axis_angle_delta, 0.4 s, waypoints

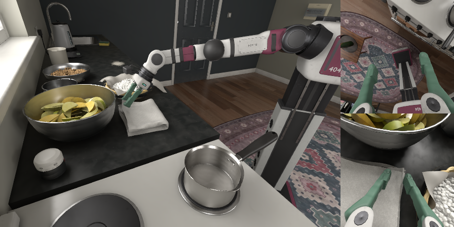R 323 -793 46, 38 -48 -79, -79 -62 0, 31. L 527 -21 306, 0 0 -100, 0 -100 0, 100. Camera 906 -442 398, -82 -23 -52, -30 95 5

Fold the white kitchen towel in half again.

right position: -0.5 0.5 2.7; rotation: 0.52 0.85 0.12 1.1; gripper: 3.2
left position: 0.0 0.0 0.0
